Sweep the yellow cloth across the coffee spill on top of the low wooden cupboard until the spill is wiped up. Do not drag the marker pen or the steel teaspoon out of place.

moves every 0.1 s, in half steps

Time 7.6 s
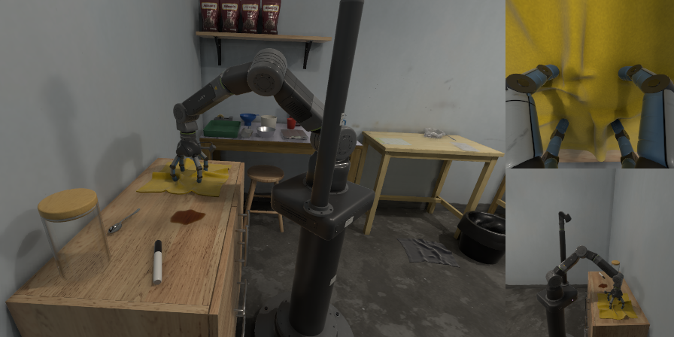C523 R443611484500600500426500433117t500431646i564500646m500564646r436500646e514509440

Rt500507501i486500501m500486501r513500501
Rt500508500i487500500m500487500r513500500
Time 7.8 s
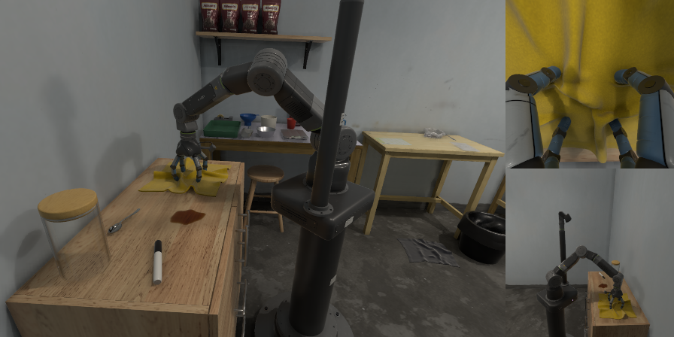C523 R443611484500600500426500433107t500435647i557500646m500557647r443500647e514509440

Rt500509500i488500500m500488500r512500500
Rt500510500i488500500m500488500r512500500
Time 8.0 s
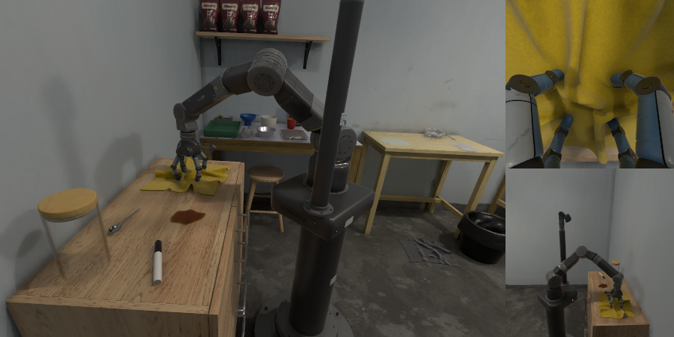C523 R443611484500600500426500433095t500440647i551500646m500551646r449500647e514509440

R502504500t500510500i488500500m500488500r512500500
Rt500510500i488500500m500488500r512500500
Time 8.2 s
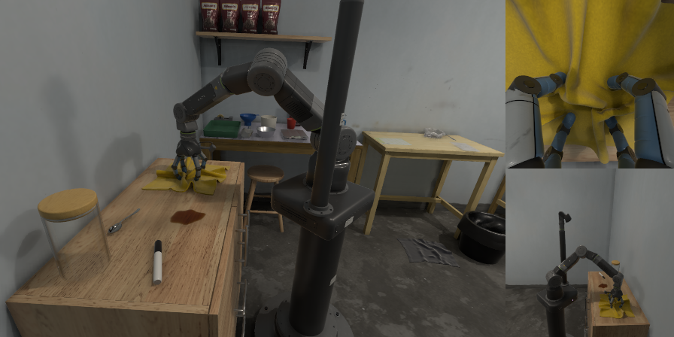C523 R443611484500600500426500433083t500446647i545500646m500545647r456500647e514509440

Rt500511500i488500500m500488500r512500500
Rt500512500i489500500m500488500r512500500
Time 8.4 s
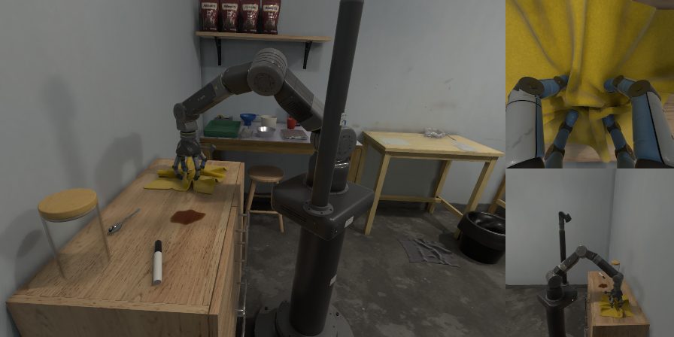C523 R443611484500600500426500433070t500453647i538500646m500538647r462500647e514509440

Rt500512500i489500500m500488500r512500500
Rt500512500i488500500m500488500r512500500
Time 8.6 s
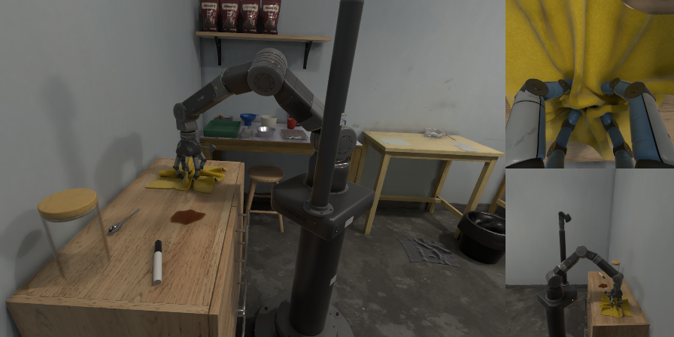C523 R443611484500600500426500433056t500460647i533500647m500532647r469500647e514509440

Rt500512500i488500500m500488500r513500500
Rt500512500i488500500m500487500r513500500
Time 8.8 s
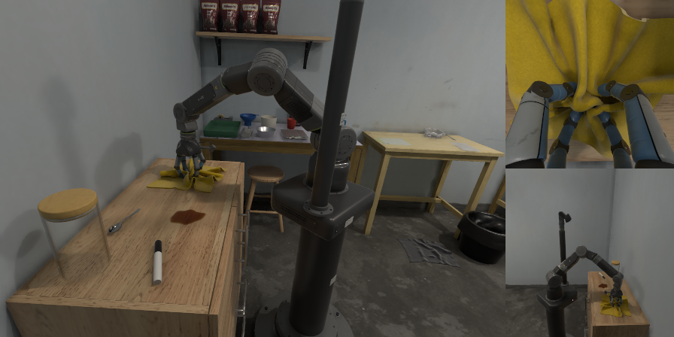C523 R443611484500600500426500433044t500467647i527499647m500527647r475500647e514509440

Rt500513500i487500500m500487500r513500500
Rt500513500i486501499m500498499r507500499
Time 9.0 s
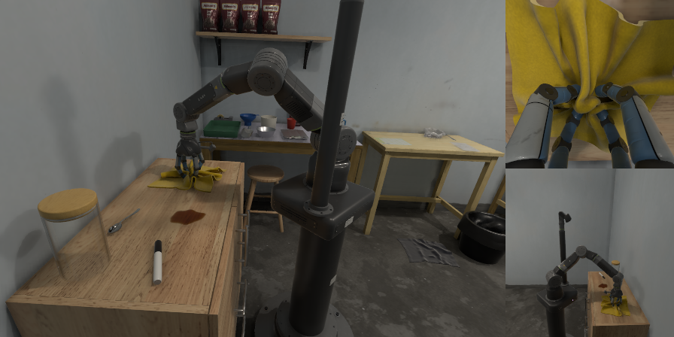C523 R443610484499600500426499433034t500474648i523499648m500523649r480500648e514509440

Rt500514499i499501498r508500498
Rt500506498i493501497m501491497
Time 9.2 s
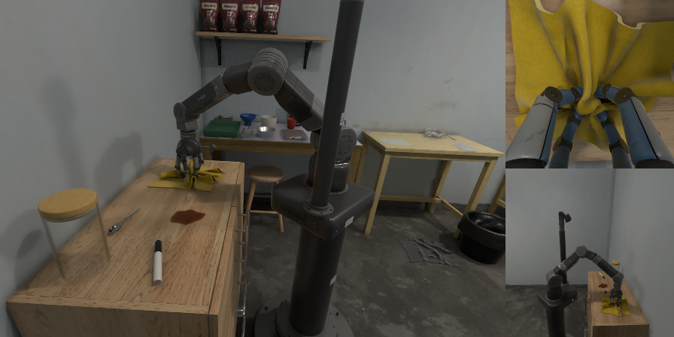C523 R443610484500600500426500433031t500479648i523500648m499525648r481501648e514509440

Rt500511494i480501491m501476492r521500491
Rt500518489i468500483m501465483r531499482
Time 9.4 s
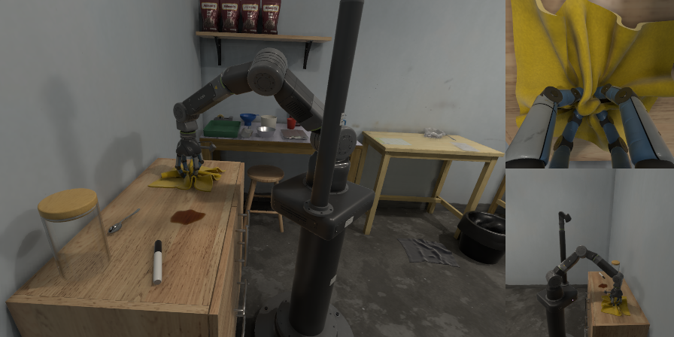C523 R443611484499600500426500433025t500480647i520499647m499521648r484500647e514509440

Rt500522487i464501478m501462477r535499477
hold
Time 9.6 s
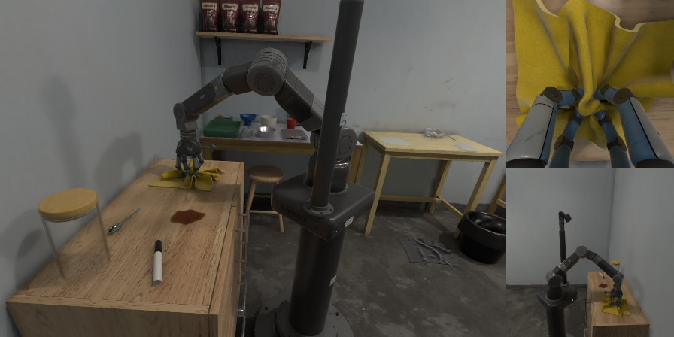C523 R443611484499600500426500433021t500481646i518499647m499518647r486499647e514509440

hold
R502492501500498498500
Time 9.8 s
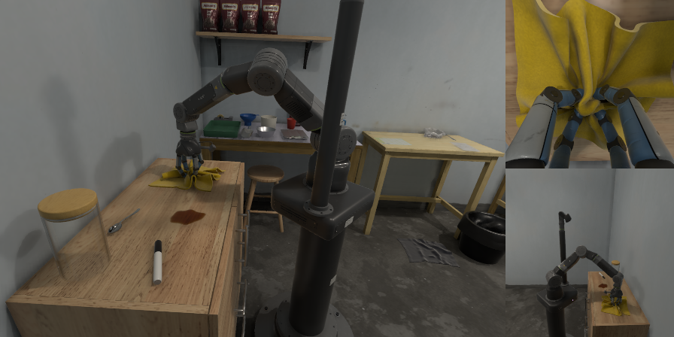C523 R443611484499600500426499433021t500481646i518499647m499518647r486499647e514509440

R502470501498498499500
R502436501493500498500
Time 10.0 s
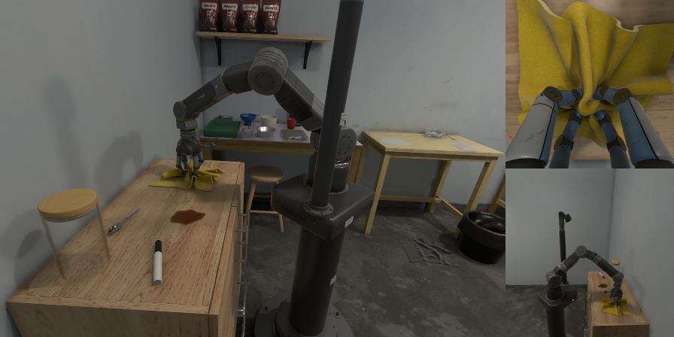C523 R443608484500600499426500432020t500481646i518499647m499517647r487499646e514509441

R500402498491500498500
R503380487487500499500
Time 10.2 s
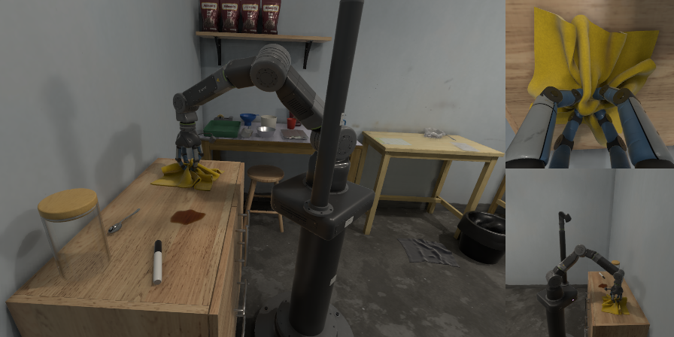C523 R443600484500600496426498433020t500481646i518499647m499517647r487499646e516506442

R506374468487500499500r531501478
R513386445487500499500
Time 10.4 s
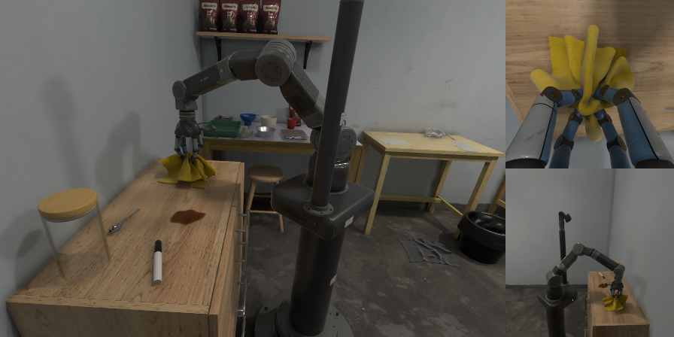C523 R444590481500600493426495433020t500481646i518499647m499517647r487499646e519503443

R518406421487500497500
R521434417489500499500
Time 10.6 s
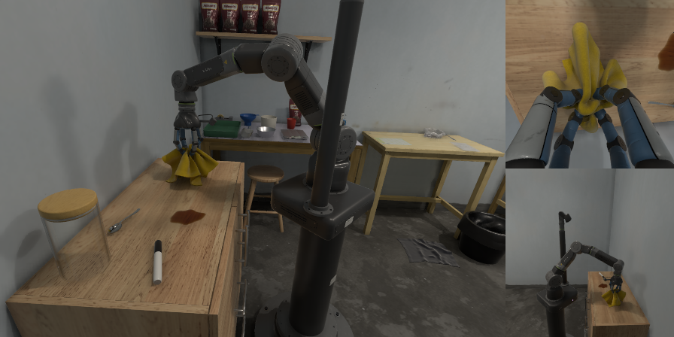C523 R445582475501599489426493433020t500481646i518499647m500517647r487499646e524499442

R519456425491500498500
R514476449
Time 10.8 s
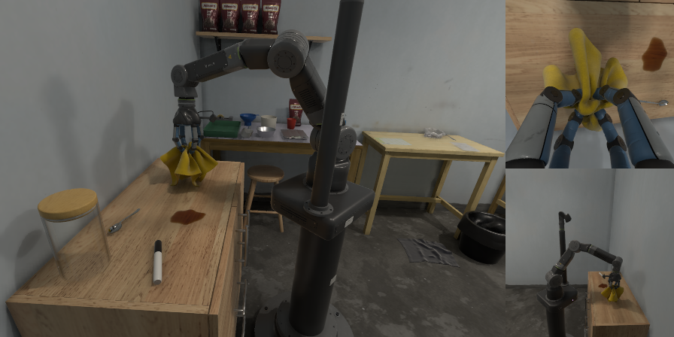C523 R447579469501599487426492433020t500481645i518499647m500517647r487499646e527497441

R507488471
hold
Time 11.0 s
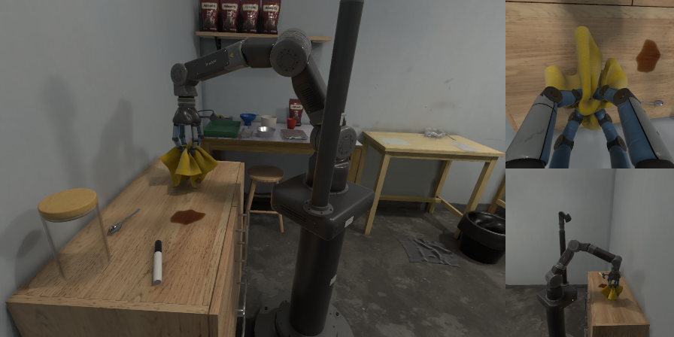C523 R447578467501599487426492433020t500481645i518499647m500517647r487499646e529496440

hold
hold
